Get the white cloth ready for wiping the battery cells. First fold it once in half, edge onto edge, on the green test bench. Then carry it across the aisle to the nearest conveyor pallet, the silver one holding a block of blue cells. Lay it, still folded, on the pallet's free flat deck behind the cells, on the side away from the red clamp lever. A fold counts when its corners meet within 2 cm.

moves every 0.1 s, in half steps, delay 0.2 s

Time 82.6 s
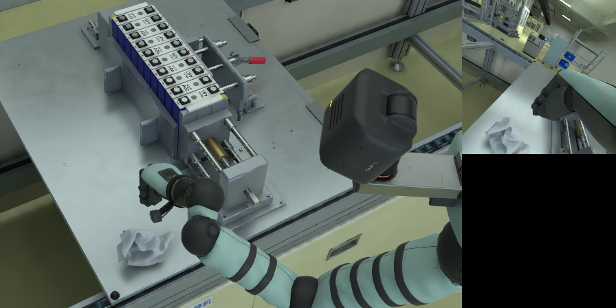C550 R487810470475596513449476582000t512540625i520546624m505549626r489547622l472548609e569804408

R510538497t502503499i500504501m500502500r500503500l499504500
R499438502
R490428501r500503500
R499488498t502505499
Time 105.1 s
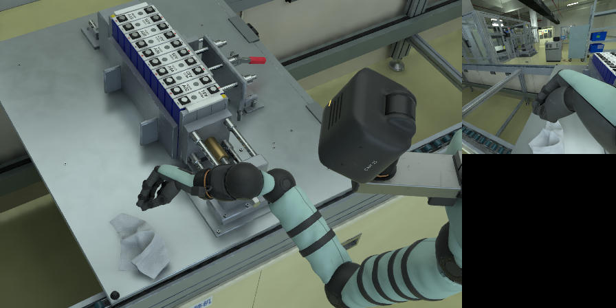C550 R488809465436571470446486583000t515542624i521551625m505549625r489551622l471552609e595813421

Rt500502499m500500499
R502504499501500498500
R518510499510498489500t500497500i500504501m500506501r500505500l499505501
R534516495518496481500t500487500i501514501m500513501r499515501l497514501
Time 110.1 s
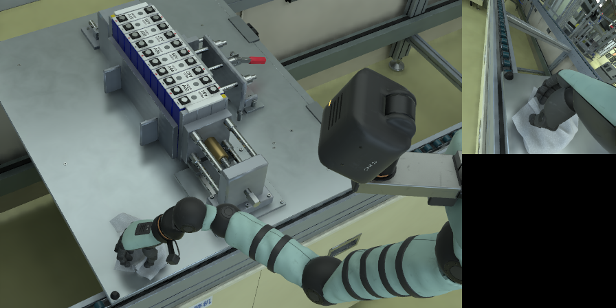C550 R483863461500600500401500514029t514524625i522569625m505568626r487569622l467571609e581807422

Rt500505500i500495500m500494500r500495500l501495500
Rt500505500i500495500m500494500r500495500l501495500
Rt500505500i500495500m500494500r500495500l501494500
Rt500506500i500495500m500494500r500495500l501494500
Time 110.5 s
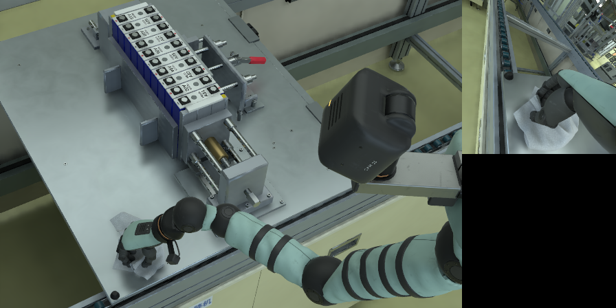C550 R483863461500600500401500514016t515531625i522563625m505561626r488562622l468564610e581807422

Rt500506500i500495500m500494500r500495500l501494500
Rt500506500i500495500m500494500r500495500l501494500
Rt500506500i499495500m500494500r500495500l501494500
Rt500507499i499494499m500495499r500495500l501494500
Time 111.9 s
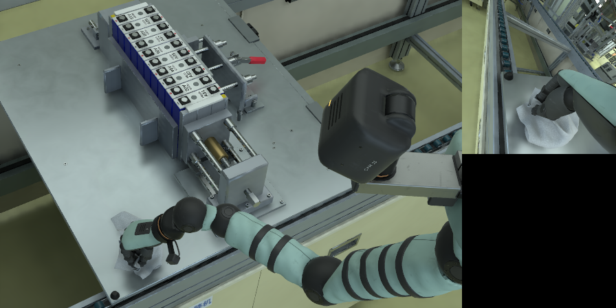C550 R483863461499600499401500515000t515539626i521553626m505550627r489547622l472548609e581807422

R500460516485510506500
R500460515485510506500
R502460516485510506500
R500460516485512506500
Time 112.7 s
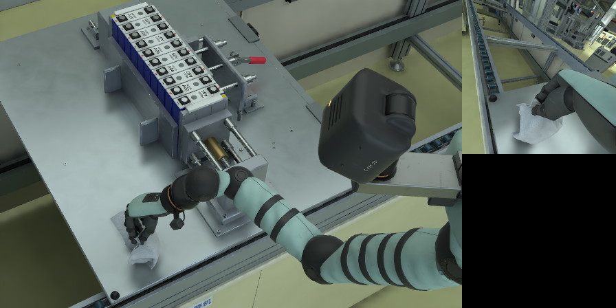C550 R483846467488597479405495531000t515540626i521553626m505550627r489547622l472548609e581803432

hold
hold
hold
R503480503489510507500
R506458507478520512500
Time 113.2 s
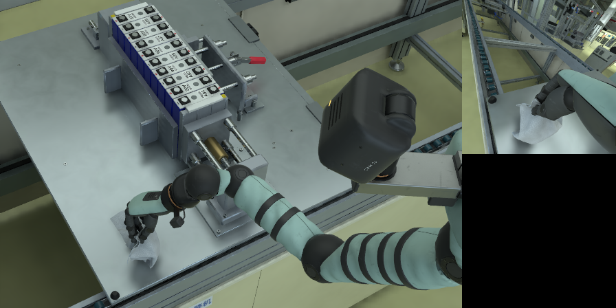C550 R483846467488597479405495531000t515540626i521553626m505550627r489547622l472548609e581803432

R508450508477524514500
R505448505479526514500
R507450502479526514500
R505446503482526517500
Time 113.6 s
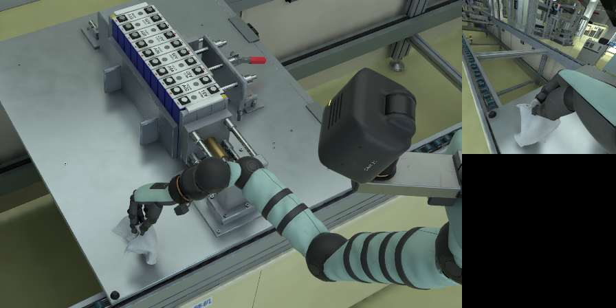C550 R484836468475591468412492546000t515540625i521553626m505550627r489547622l472548609e583803433

R507446502484526517500
R508446500484528517500
R509442495486530518500
R511442489488528518500
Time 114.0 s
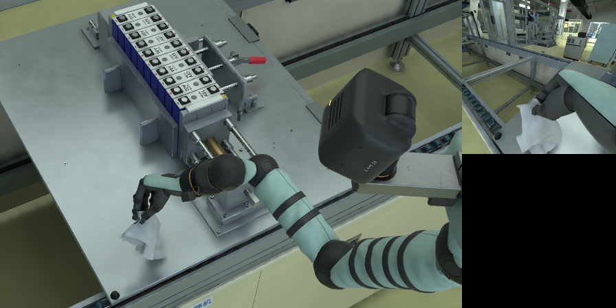C550 R485826468459584463422490562000t515540625i521553626m505550627r489547622l472548609e588806431

R513440486490530517500
R513442486492528517500
R509466487494516510500
R501488498499506502500
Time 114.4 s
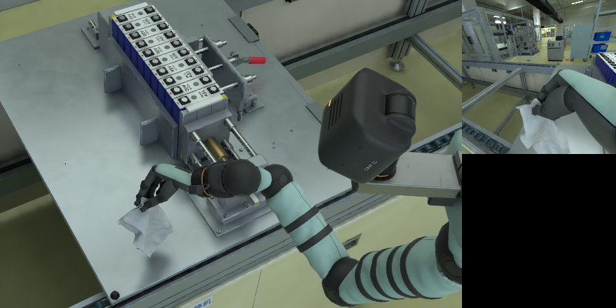C550 R486812466440573468441487580000t515540625i521553626m505550627r489547622l472548609e593811424

R499498502
hold
hold
hold
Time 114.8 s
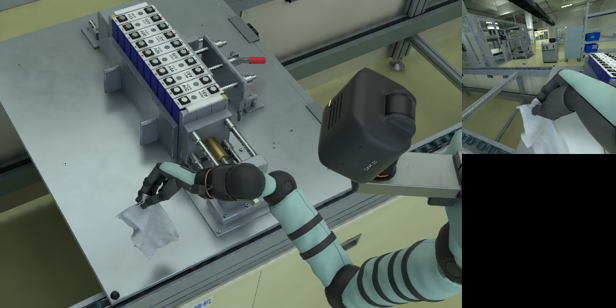C550 R487807465435570471448486584000t515540625i521553626m505550627r489547622l472548609e594813421

hold
hold
hold
hold
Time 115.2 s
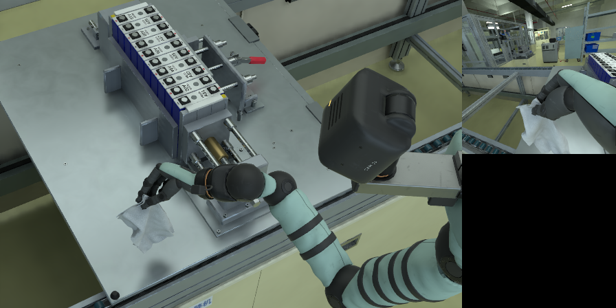C550 R487807465435570471448486584000t515540625i521553626m505550627r489547622l472548609e594813421

hold
R518500468502500501500
R535502439505500503500
R542508425505500505500
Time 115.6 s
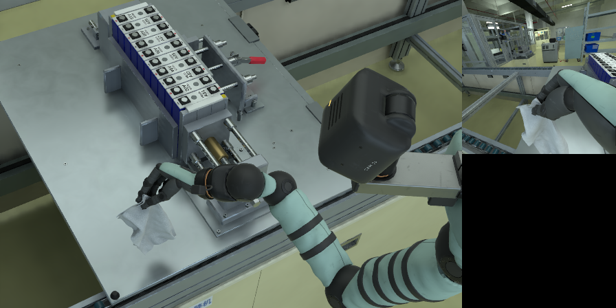C550 R488807464435570471448486584000t515540625i521553626m505550627r489547622l472548609e594813421

R539506430508500506500
R540510431510500506500
R538512432510500508500
R536520434513500509500
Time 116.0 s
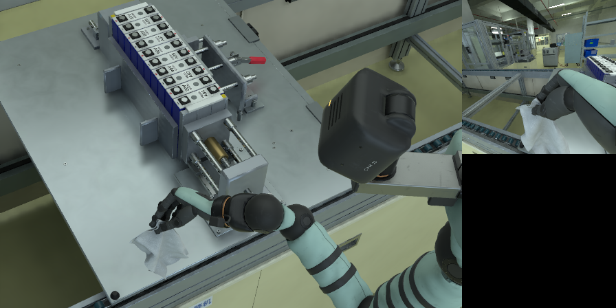C550 R496808450433569475448480583000t515540625i521553626m505550627r489547622l472548609e605819407

R537530436515500510500
R535540439518500512500
R533544446518500512500
R520530468510500508500
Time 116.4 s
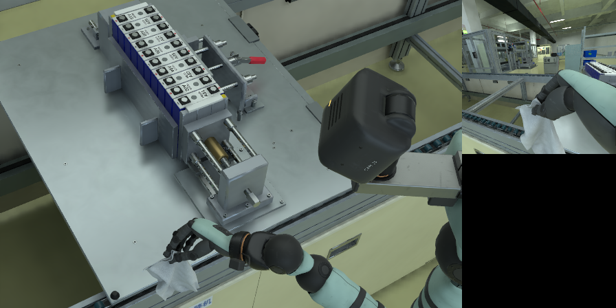C550 R504812436428567481450469581000t515540625i521553626m505550627r489547622l472548609e623821391

hold
R498500501
R500500500500500500500
hold
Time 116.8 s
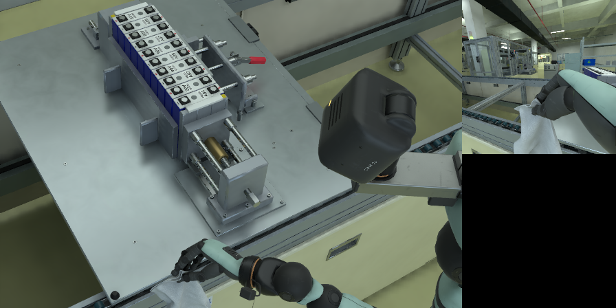C550 R508818429425565487452460578000t515540625i521553626m505550627r489547622l472548609e636820387

hold
hold
hold
hold
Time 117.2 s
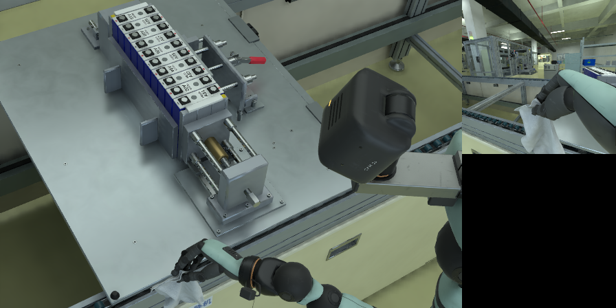C550 R508818428425565487452460578000t515540625i521553626m505550627r489547622l472548609e636820387

hold
hold
hold
R480492534499500498500
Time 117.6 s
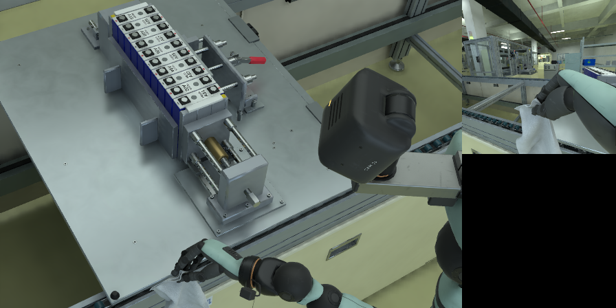C550 R508818428425565487452460578000t515540625i521553626m505550627r489547622l472548609e636820387

R462482566499502496500
R453478581499502496500
R459486577499500496500
R459490577501500496500
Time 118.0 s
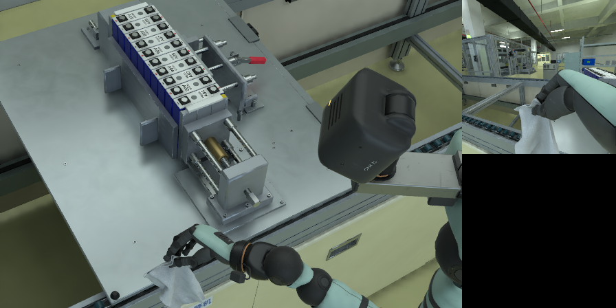C550 R503816438426566487451461578000t515540625i521553626m505550627r489547622l472548609e628821389

R458490575501500496500
R459492573
R459496573501500498500
R459498573501500498500
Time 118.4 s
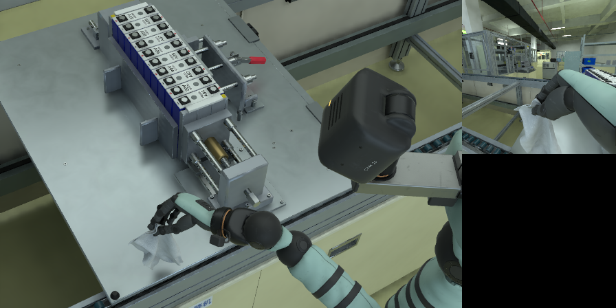C550 R493814455428568487450462578000t515540625i521553626m505550627r489547622l472548609e612821400

R458500575501500498500
R454506583
R451510588502498499500
R451512590504498501500
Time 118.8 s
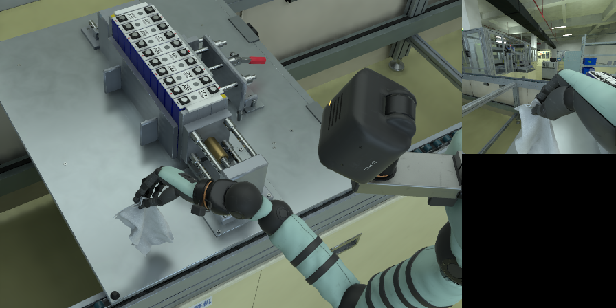C550 R485814470429569487449463578000t515540625i521553626m505550627r489547622l472548609e600817412

R452516585
R456520576504500499500
R464522566
R474526550504500501500
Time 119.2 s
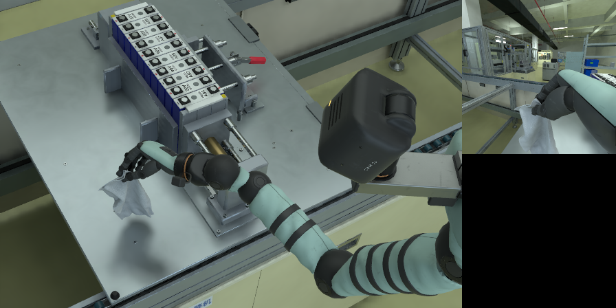C550 R474817489429569487448461576000t515540625i521553626m505550627r489547622l472548609e588808427

R485528531
R497534503501502498500
R507542481498502494500
R519554462497502495500
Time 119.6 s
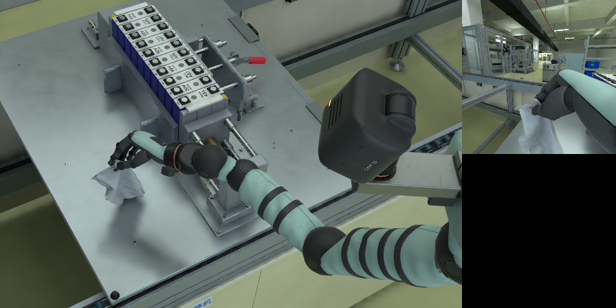C550 R468823501429570489448459575000t515540625i521553626m505550627r489547622l472548609e582801435

R525556456497502495500
R526556450495502491500
R524550450495502491500
R522546451495502489500
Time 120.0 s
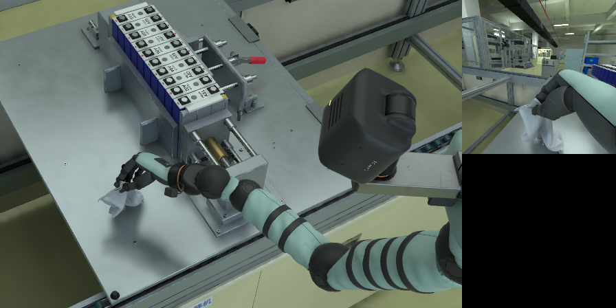C550 R472833494432572488447463576000t515540625i521553626m505550627r489547622l472548609e585806429

R523542453496504486500
R522538451496506485500
R524538450497506482500
R523532453497504482500
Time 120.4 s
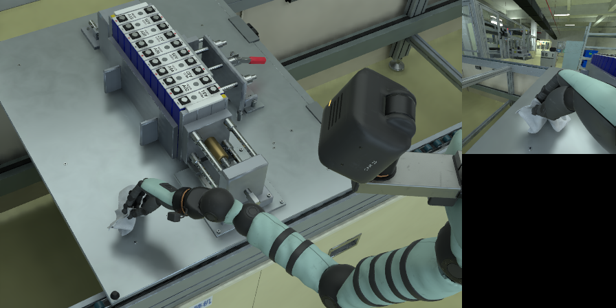C550 R477844483438578487446470579000t515540625i521553626m505550627r489547622l472548609e590812420

R521528453498504484500
R521526455500502484500
R521522455500502484500
R518518460500502485500
